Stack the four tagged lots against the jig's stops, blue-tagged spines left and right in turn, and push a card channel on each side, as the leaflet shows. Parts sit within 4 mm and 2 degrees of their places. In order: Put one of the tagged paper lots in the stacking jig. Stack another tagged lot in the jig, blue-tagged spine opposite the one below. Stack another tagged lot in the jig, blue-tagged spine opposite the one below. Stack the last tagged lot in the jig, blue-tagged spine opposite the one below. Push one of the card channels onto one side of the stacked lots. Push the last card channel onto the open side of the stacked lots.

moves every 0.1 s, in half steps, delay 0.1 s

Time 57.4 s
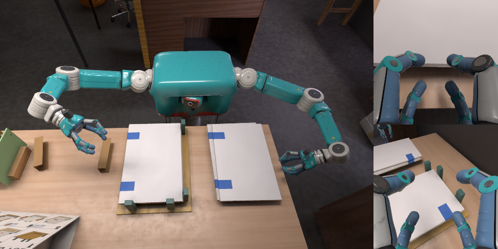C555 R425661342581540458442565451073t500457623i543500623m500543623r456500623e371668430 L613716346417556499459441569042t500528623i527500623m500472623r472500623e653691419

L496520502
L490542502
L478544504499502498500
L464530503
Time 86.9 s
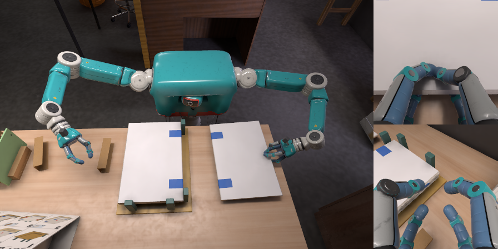C555 R404685338558551436423561479030t500476621i519500620m500520620r481500620e372661444 L600723363417555496457441569018t500504621i508500623m500473623r473500623e659682436

R440510499499516498500t500500503m500505504 Lt500476479i460500458m501540471r541500471
R467506500500510500500t500505498i494500498m500494498r506500498 Lt500475478i459500455m501542469r542500469
Rt500502500i501500500m500500501r499500500 Lm501542469
Rm500501500r499500500 Lm501542469
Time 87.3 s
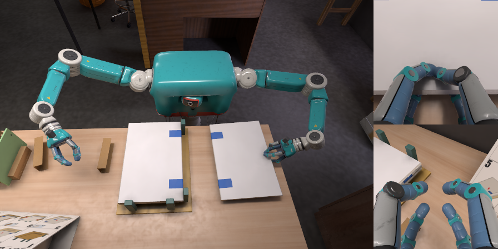C555 R393688338552550431422561486028t500478622i519500622m500520622r480500622e372660447 L600723363417555496457441569018t500504621i508500623m500473623r473500623e659682436

hold
hold
hold
L501478502501500502500
L498458501501500511500t501475479m501542469
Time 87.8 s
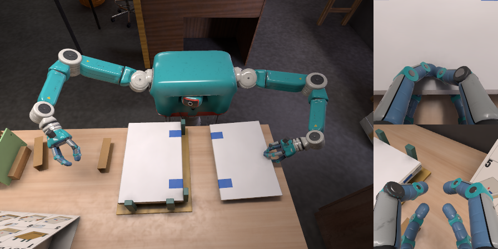C555 R393688338552550431422561486032t500478623i522500623m500523623r478500623e372660447 L600723363417555496457441569018t500504621i508500623m500473623r473500623e659682436

L491438500499498518500t501475479m501541470
L485424500499498522500t501475479m502539471r539500471
L480414500499500522500t501475479m502536474r537501474
L478408499499500522500t501475479i461501456m502534476r534501476e497482499
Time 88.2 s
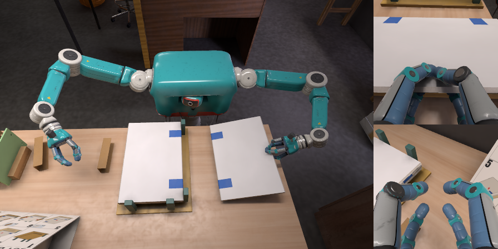C555 R394688338552550431422561486032t500478623i522500623m500523623r478500623e372660447 L598712363410543495466436569012t500504621i506500623m500479620r478500620e659681437

L477400497498500521500t501474478i462500458m502533476r534501476
L475394498499500516500t501473477i461500457m502533477r534502477
L473390499499500512500t501472476i461501456m503533478r534502478
L469390499500500509500t501472475i461501455m503533478r534502477
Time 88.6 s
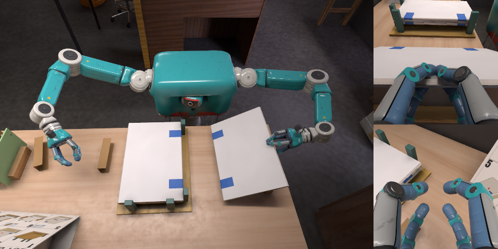C555 R394688338552550431422561486032t500478623i522500623m500523623r478500623e372660447 L593692363405531495474433569014t500506623i507500623m500479620r478500620e659677436

L452402500t501472475i461501455m503532478r533503478
L432418501t501472475i460501454m503532479r533503478
L411442499t501472475i460501454m503532479r533503478e487496462
L401464500499500507500t501472474i460501453m503532479r533503478e484500455
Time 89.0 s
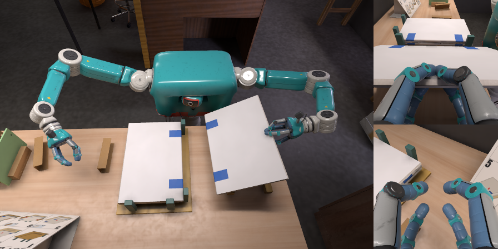C555 R394688338552550431422561486032t500478623i522500623m500523623r478500623e372660447 L582673363405530495475432569014t500506623i507500623m500479620r478500620e657674432

L396480499t501472475i460502453m503532480r533504479e479498450
L396486499t501471475i460502453m503532480r533504479
L394488500t501471474i460502452m503532480r533504479
L394488500500500504500t501471474i460502451m503531480r532505479
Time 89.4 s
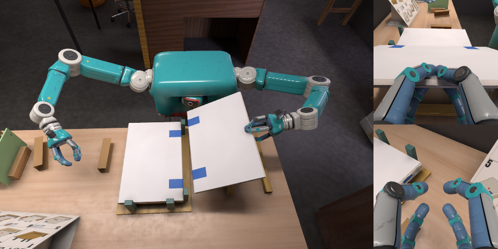C555 R394688338552550431422561486032t500478623i522500623m500523623r478500623e372660447 L560668362404529495476432569014t500506623i507500623m500479620r478500620e652673421

L394488498t501471474i460502451m503531480r532505479
L394488498498502505500t502471474i460502451m504531481r532505480
L394488500t502471474i460502451m504531481r532505480e446484439
L394490500t502471473i460502450m504530481r532505480e441478444
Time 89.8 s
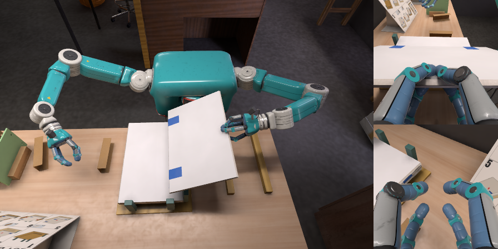C555 R393688338552550431422561486032t500478623i522500623m500523623r478500623e372660447 L537667362404529496477432570014t500506623i507500623m500479620r478500620e643671406

L394492498t502471474i460502450m504530482r531506481e435478446
L394498498t502471473i460502449m504530482r531506480e427478448
L397504497t502471473i460503449m504530482r531506481
L404508498t502471473i460503449m504529483r531506481
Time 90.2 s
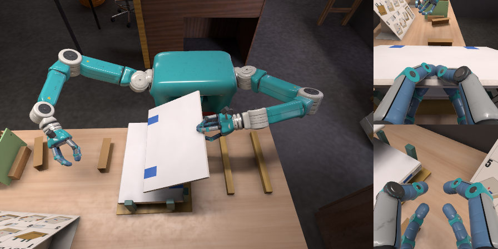C555 R393688338552550431422561486032t500478623i522500623m500523623r478500623e372660447 L513666361404529497477432570014t500506623i506500623m500479620r478500620e628664394

L420508497t502471473i460503448m504529483r531507481
L439504497t502471473i460503448m504529484r531507482
L468498497t502471473i460503448m504529484r530507482
Lt502471473i460503447m505528484r530507482
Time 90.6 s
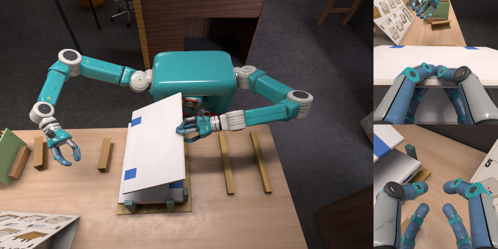C555 R393688338552550431422561486032t500478623i522500623m500523623r478500623e372660447 L495669360404529497477432570014t500506623i506500623m500479620r478500620e614661387

Lt502471473i460503447m505528484r530507482
Lt502471473i460503447m505528485r530508483
L499498503501500506500t502471473i460503447m505527485r530508483
L496520500t502471472i460503446m505527485r530508483
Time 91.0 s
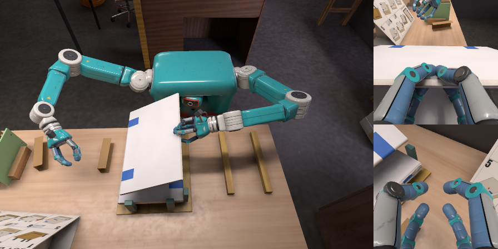C555 R393688338552550431422561486032t500478623i522500623m500523623r478500623e372660447 L494669360404529496477432570014t500506623i506500623m500479620r478500620e613661387

L492544497501502506500t502471472i460503446m505527486r529508483
L491564495501502506500t502471472i460503446m505527486r529509483
L491572495t502471472i460503445m505526486r529509483
L495570498502500504500t502471472i460503445m505526486r529509483
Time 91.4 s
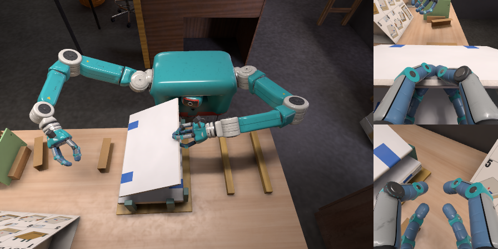C555 R393688338552550431422561486032t500478623i522500623m500523623r478500623e372660447 L493679359404527497478431569014t500506622i506500623m500479620r478500620e612668384

L498566501501500502500t502471473i460503445m505526487r529509484
L500562504500500500500t502471472i460503444m506525487r529509484
L501564506t502471473i460503445m506525487r529510484
L502560504501498497500t502472474i460503446m506525487r529510483
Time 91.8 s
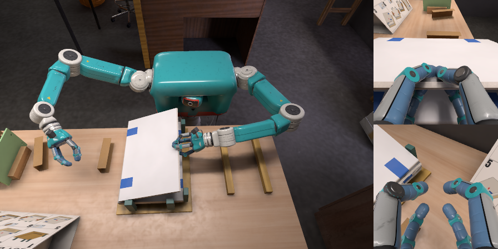C555 R394688338552550431422561486032t500478623i522500623m500523623r478500623e372660447 L492695358404529497477431569013t500505622i506500622m500479620r478500621e612677382

L503558503502498490500t502472474i460503445m506526486r529510482
L503546503501500484500t500473476i460502445m507525486r533507478
Re500500500 L505536502504500480500t500474477i460502445m507526485r533507478e484462499
L507520497503500483500i460502446m507527484r534507477e487466500
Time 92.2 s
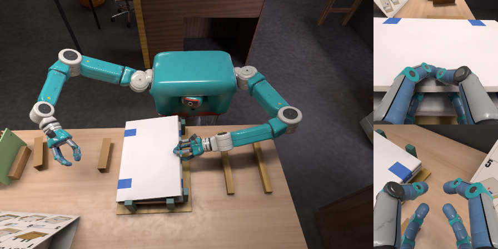C555 R394688338552550431422561486032t500478623i522500623m500523623r478500623e372660447 L493707358406534496473433569012t500503620i506500622m500478622r477500622e611680381

L511506491503502488500i460502446m507528483r535507476
L516500491i460502446m507528482r535507475
L515500495503502492500t500480484i464503462m502523488r529503482
Lt500493495i485502490m502508497r511503496
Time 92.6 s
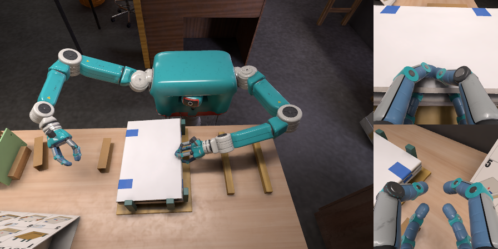C555 R393688338552550431422561486032t500478623i522500623m500523623r478500623e372660447 L495711357408539497470434569013t500503620i506500622m500477623r476500623e611678382

L506498499t500501500i501500500m500499500r499500500
Lt500502500i502500500m500498500r498500500
Lt500503500i502500500m500497500r497500500
Lt500503499i503500499m500495499r496500499
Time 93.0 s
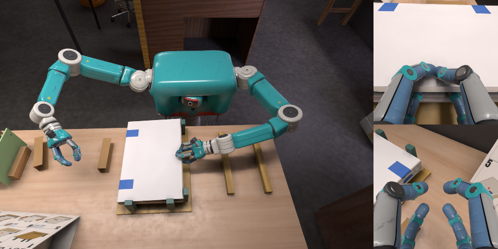C555 R393688338552550431422561486032t500478623i522500623m500523623r478500623e372660447 L495711356409541498469434569017t500506621i509500623m500476624r474500624e611678382

Lt500514501i513500500m500490499r492500499
Lt500515502i513500501m500490499r492500499
Lt500513502i512500501m500490500r493500499
Lm500491500
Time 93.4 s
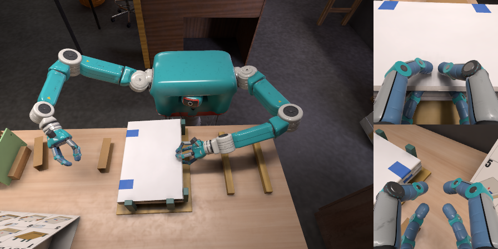C555 R393688338552550431422561486032t500478623i522500623m500523623r478500623e372660447 L496711357409542498468435568033t500517622i517500622m500470623r467500623e611676382

Lm500492500
L509502500t500501500m500492500
L518508501m500492501
L523512503500500500500t500501500
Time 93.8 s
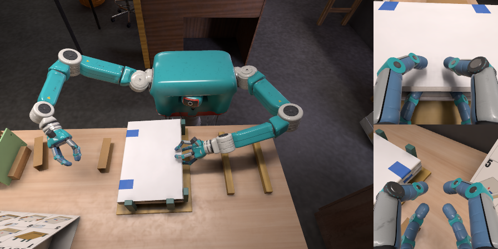C555 R393688338552550431422561486032t500478623i522500623m500523623r478500623e372660447 L496711356409542498468435568043t500523623i523500623m500467622r465500622e612676382

L525512502r498500501
L534504502m500491502
L538482502m500495501r499500501
L552468503498498496500m500506500r504500500
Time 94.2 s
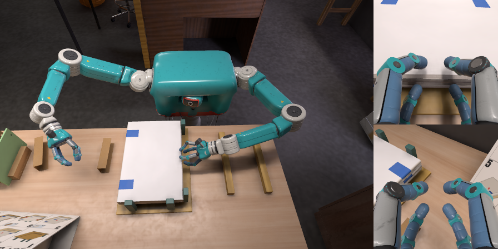C555 R394688338552550431422561486032t500478623i522500623m500523623r478500623e372660447 L502712356409542498468435568048t500524623i524500623m500462623r464500623e616678384

L563460498498496492500m500510500r507500500
L573460491500494487500m500512500r509500500
L576464487501492482500m500510500r509500500
L566468490499492483500m500508500r507500500
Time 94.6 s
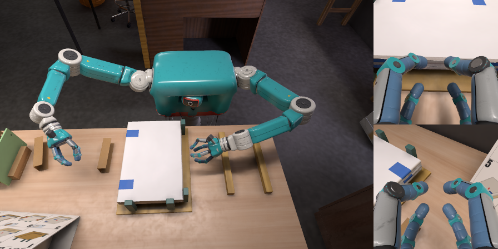C555 R393688338552550431422561486032t500478623i522500623m500523623r478500623e372660447 L515705355412547495462437567042t500524623i524500623m500468623r469500623e626672391

L549474493500492487500r505500500
L527486496500496491500
hold
hold
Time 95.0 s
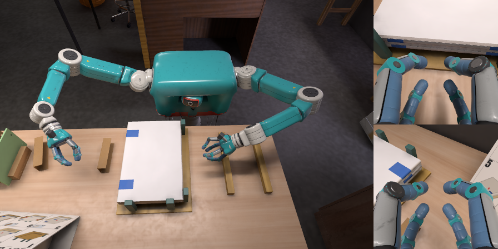C555 R394688338552550431422561486032t500478623i522500623m500523623r478500623e372660447 L526701354418556490452441565035t500524623i524500623m500476623r476500623e631666397

hold
hold
R499490503 L500490500
R499482503e500486500 L500480500e502496499
R499470503e500474500 L499470503e503492501
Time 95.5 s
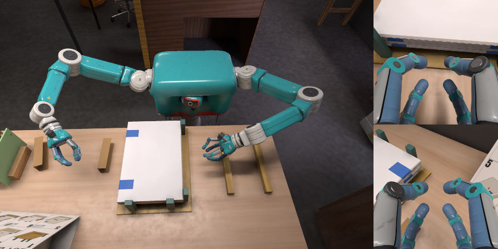C555 R393687338552550431422561486032t500478623i522500623m500523623r478500623e372660447 L526701353418556490452441565034t500524623i524500623m500476623r476500623e631665397

R501462502e500466500 L500462504498500501500e503486501
R501456502e498464501 L499456503e503482501
R501448502e498460501 L500448500e500476500
R501442502e498460501 L501444502e500474500
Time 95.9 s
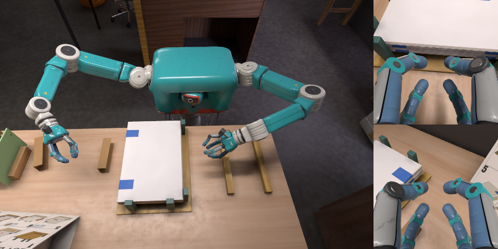C555 R393680338552550431422561486032t500478623i522500623m500523623r478500623e372653447 L526693354418556490452442566034t500524623i524500623m500476623r476500623e632662397

R499448503e498460501 L501446502e500472500
R499452503e498458501 L499452503e498470501
R500456500e500458500 L499456503e498468501
R500456500e499462498 L500456500e498470501
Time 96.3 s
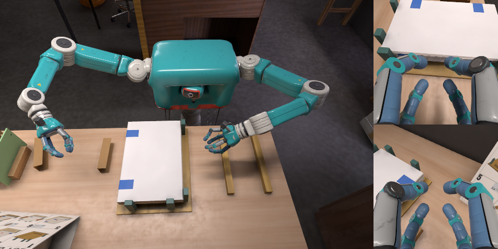C555 R393669338552550431422561486032t500478623i522500623m500523623r478500623e371644448 L526682354418556490452442566034t500524623i524500623m500476623r476500623e632656397

R501458502e498464501 L500458500e500472500
R501454502e498462501 L499456503e500470500
R501452502e500460500 L501452502e500468500
R501454502e500462500 L501456502e500470500
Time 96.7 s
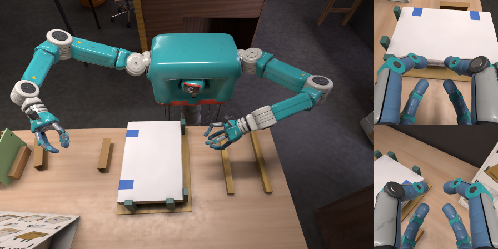C555 R393660338552550431422561486032t500478623i522500623m500523623r478500623e371636447 L526673354418556490452442566034t500524623i524500623m500476623r476500623e631649397

R499460503e500464500 L501460502e500472500
R498464501e498466501 L498464501e500472500
R500460500e497464499 L498460501e497470499
R503454501e499460498 L500454500e500468500
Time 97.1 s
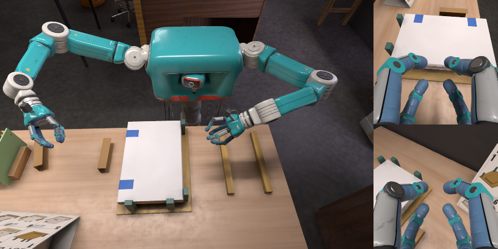C555 R393652338552550431422561486032t500478623i522500623m500523623r478500623e371628447 L526665354418556490452442566034t500524623i524500623m500476623r476500623e631643397

R499456503e500458500 L501454502e500468500
R499456503e500460500 L501456502e500470500
R500456500e500462500 L499458503e499470498
R500458500e500462500 L499458503e499472498
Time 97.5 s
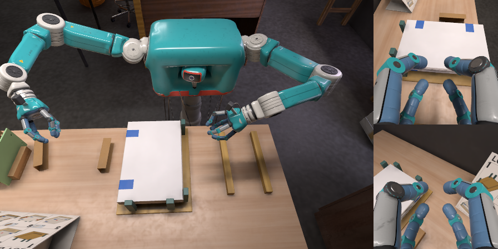C555 R394643338552550431422561486032t500478623i522500623m500523623r478500623e371619447 L526656353418556490452442566034t500524623i524500623m500476623r476500623e631636397

R499456503e500460500 L501456502e499472498
R499456503e500460500 L501456502e499472498
R501456502e500460500 L501456502e499472498
R501460502e500460500 L498458501e499474498
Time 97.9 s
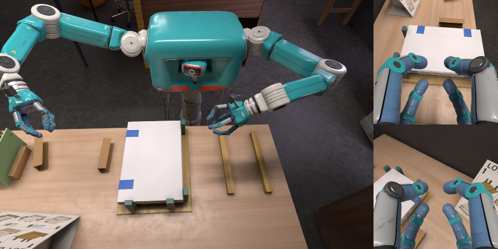C555 R393634338552550431422561486032t500478623i522500623m500523623r478500623e371611447 L526647353418556490452442566034t500524623i524500623m500476623r476500623e631630396

R501466502e500460500 L500466500e499478498
R501474502e500468500 L501476502e499488498
R501484502e500482500 L499484503e499500498
hold
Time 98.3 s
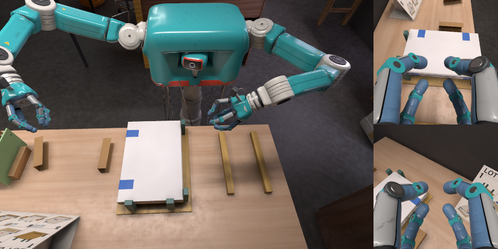C555 R393628338552550431422561486032t500478623i522500623m500523623r478500623e371603447 L526641353418556490452442566034t500524623i524500623m500476623r476500623e630625396

hold
hold
L501494502
hold
R498508501501502502500
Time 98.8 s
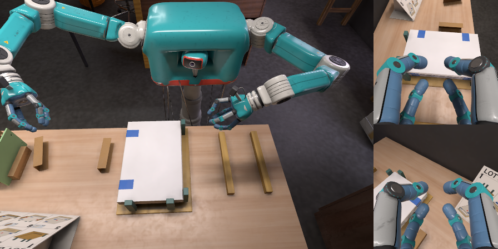C555 R394627338552550431422561486032t500478623i522500623m500523623r478500623e371602447 L526640353418556490452442566034t500524623i524500623m500476623r476500623e630626396

R496530500502504504500
R491558500502508504500
R488580499501512506500
R488592499502514508500
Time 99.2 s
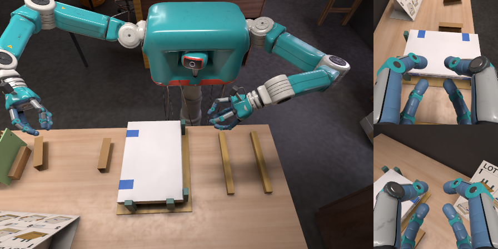C555 R393634338549552430421560489032t500478623i522500623m500523623r478500623e371602448 L526640353418556490452442566034t500524623i524500623m500476623r476500623e630626396

R488598499502514508500
R490600502502516508500
R493600508502516508500
R494600516501514506500
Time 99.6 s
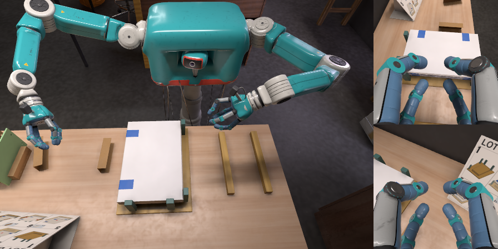C555 R390656337537555425416555499032t500478623i522500623m500523623r478500623e370606446 L526640353418556490452442566034t500524623i524500623m500476623r476500623e630626396

R497598523498512505500
R499584527497510503500
R501562526497508503500
R502546523497506503500
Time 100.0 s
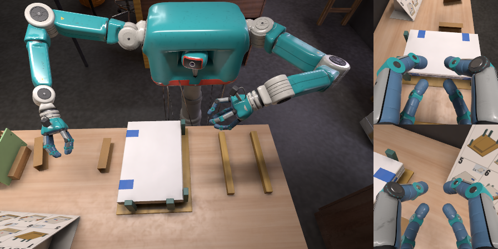C555 R389678341528556422414551506032t500478623i522500623m500523623r478500623e368611445 L526640353418556490452442566034t500524623i524500623m500476623r476500623e630626396

R502540523497506503500
R504544527496506502500
R507550534494506501500
R508554545493508499500
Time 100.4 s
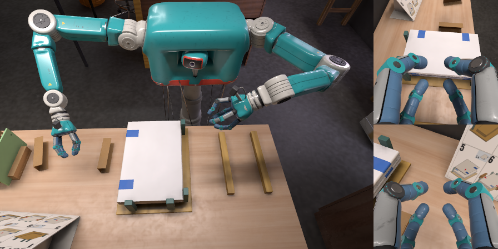C555 R389688346523555420414550509032t500478623i522500623m500523623r478500623e366619449 L526640353418556490452442566034t500524623i524500623m500476623r476500623e630626396

R513556558490510498500
R519558570487512495500
R523552584483512492500
R525540592481514491500
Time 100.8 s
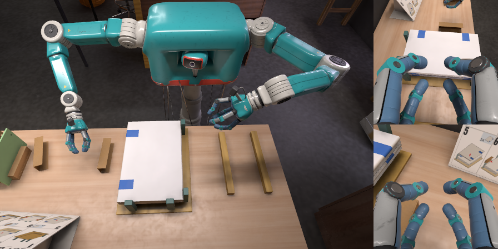C555 R392701358518549415415552511032t500478623i522500623m500523623r478500623e365639464 L526640353418556490452442566034t500524623i524500623m500476623r476500623e630626396

R525524598480516490500
R527508602478518486500
R526498600477518484500
R524492599475520483500
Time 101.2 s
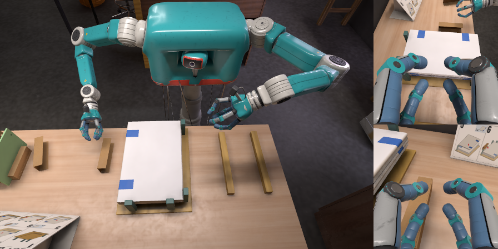C555 R397707379511534407421560513032t500478623i522500623m500523623r478500623e380661494 L526640353418556490452442566034t500524623i524500623m500476623r476500623e630626396

R516506574481516487500
R510530535490508493500
R504538505497502497500e557544500
hold
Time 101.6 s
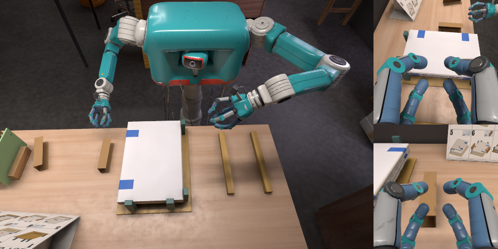C555 R401710395503522402428568513032t500478623i522500623m500523623r478500623e408675514 L526640354418556490452442566034t500524623i524500623m500476623r476500623e630626396

R500502500
hold
hold
R499518503
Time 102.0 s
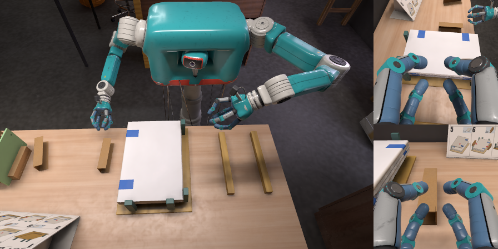C555 R401712394503521402429569512032t500478623i522500623m500523623r478500623e411678513 L526640354418556490452442566034t500524623i524500623m500476623r476500623e630626396

R500538504
R501550506
R498554505500502500500e556542483
R498546496e543540478
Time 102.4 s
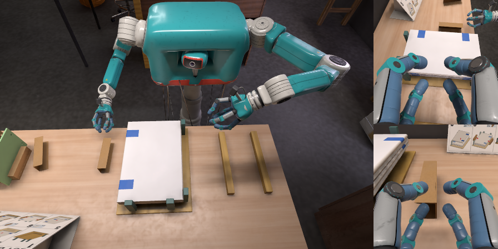C555 R401720395504521402429569512032t500478623i522500623m500523623r478500623e417683512 L526640354418556490452442566034t500524623i524500623m500476623r476500623e630626396

R501534484e517528475
R501516473e495518476
R501502469e483512477
R499498470e477508480
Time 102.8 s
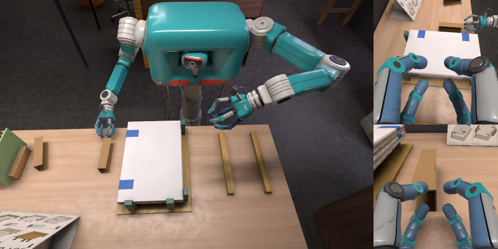C555 R401728392503521402429569513032t500478623i522500623m500523623r478500623e423690507 L526640353418556490452442566034t500524623i524500623m500476623r476500623e630626396

R500496471e479506479
R501496482e487504486
Re494502496
hold
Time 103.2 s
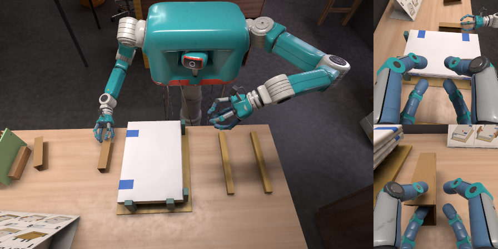C555 R401728386503521402429569513032t500478623i522500623m500523623r478500623e419691503 L526640353418556490452442566034t500524623i524500623m500476623r476500623e630626396

Rt500504500i496500500m500497500r504500500
R500496500t500505500i495500500m500496500
Rt500505500i495500500m500496500r504500500
Rt500505500i495500500m500496500r505500500
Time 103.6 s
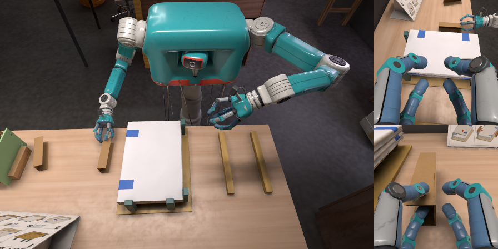C555 R401728386503521402429569513027t500480623i520500623m500521623r480500623e419691503 L526640354418556490452442566034t500524623i524500623m500476623r476500623e630626396

Rt500505500i495500500m500496500r505500500
Rt500505500i495500500m500496500r505500500
Rt500505500i495500500m500495500r505500500
Rt500505500i494500500m500495500r505500500
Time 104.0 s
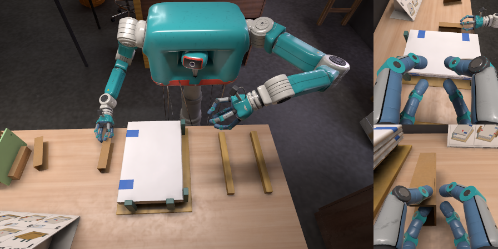C555 R401728386503521402429569513017t500486623i515500623m500517623r485500623e418691503 L526640353418556490452442566034t500524623i524500623m500476623r476500623e630626396

Rt500505500i494500500m500495500r505500500
Rt500500499i494500500m500495500r505500500
Rt500499499i494500499m500495500r505500500
Ri494500500m500495500r501500500
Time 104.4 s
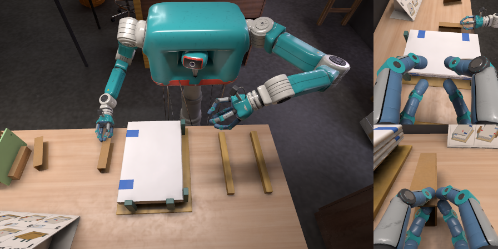C555 R402728386503521402429569513009t500490624i509500624m500512623r489500624e418691503 L526640354418556490452442566034t500524623i524500623m500476623r476500623e630626396

R500494500i499500499m500494500
R500474500t500512494i481500488m500483489r519500488
R502450499498498501500t500523485i467500471m500469473r534500472
R508436488494490507500t500529476i460500455m500462457r542500456
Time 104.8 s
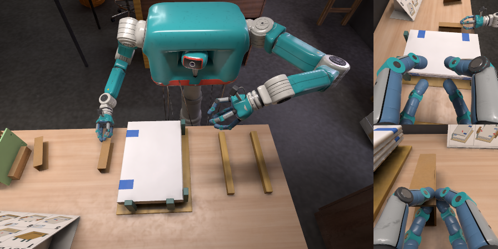C555 R401726386503521402429569513005t500490622i507500624m500508624r490500624e417690504 L526640353418556490452442566034t500524623i524500623m500476623r476500623e630626396

R514432474493482514500t500526478i462500457m500463459
R519436465491476519500t500524479m500464461
R519440460490472520500t500523480i463500459r540500458
R518442459489472523500
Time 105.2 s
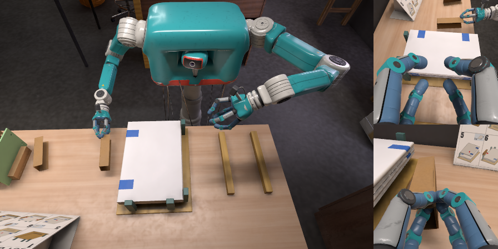C555 R404713381513517402422562501000t500494620i504500622m500506622r491500623e405684502 L526640353418556490452442566034t500524623i524500623m500476623r476500623e630626396

R519442460489472523500i463500458e443480458
R519442460489472523500
R522444461489472523500
R527448463489472523500
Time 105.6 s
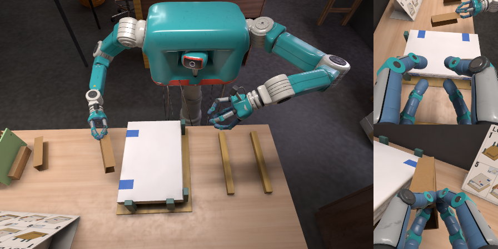C555 R409701372531513406415548479000t500494620i504500622m500506622r491500623e393680493 L526640353418556490452442566034t500524623i524500623m500476623r476500623e630626396

R534450464490472520500
R543454469490472520500
R552458474489472523500
R562464476489472523500
